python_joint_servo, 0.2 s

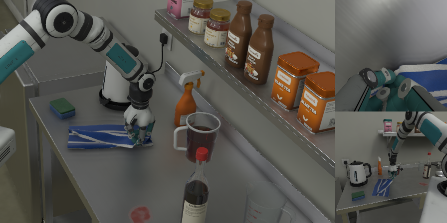R joints 37 49 90 0 42 -74, 530 -357 909, 0 0 -100, 79 61 -1, 1, tips 0 -4 145, -21 7 88, 6 8 145, -6 9 145, 14 5 112. Torso joints 765. Camera -972 -830 2060, 81 20 -54, 29 -95 8
arm.servo_j([0.648, 0.847, 1.564, -0.007, 0.731, -1.296])
arm.gripper.move(0.001)
arm.move_thumb(0.000, -0.004, 0.145)
arm.move_index(-0.021, 0.007, 0.088)
arm.move_middle(0.006, 0.008, 0.145)
arm.move_ring(-0.006, 0.009, 0.145)
arm.move_little(0.014, 0.005, 0.112)
torso.move(0.765)

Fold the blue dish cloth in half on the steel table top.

arm.servo_j([0.638, 0.816, 1.527, -0.006, 0.801, -1.182])
arm.gripper.move(0.000)
arm.move_thumb(0.000, 0.011, 0.134)
arm.move_index(-0.020, 0.007, 0.094)
arm.move_middle(-0.002, -0.003, 0.136)
arm.move_ring(0.002, -0.003, 0.136)
arm.move_little(0.021, 0.007, 0.099)
